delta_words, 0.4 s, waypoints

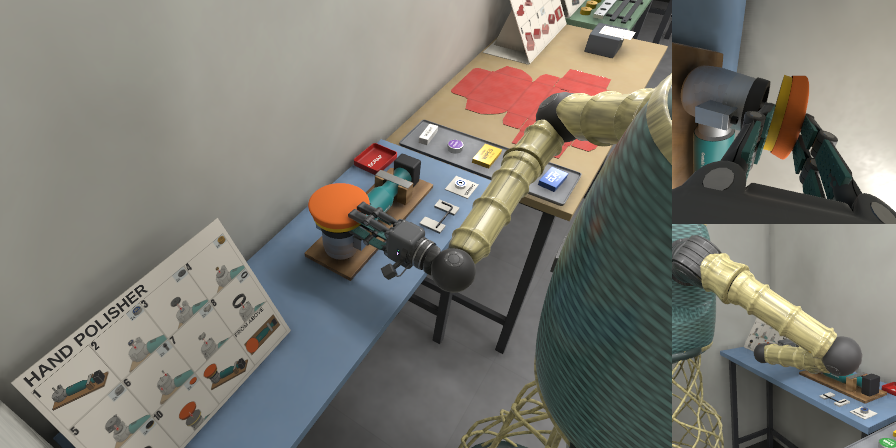R 26 771 783, -76 0 65, 0 -100 0, 35. Base. Camera 929, -3 71 71, 100 4 0

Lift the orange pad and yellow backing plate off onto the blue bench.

R right 2 up 2 away 3 ccw 4 close 35 B500500500
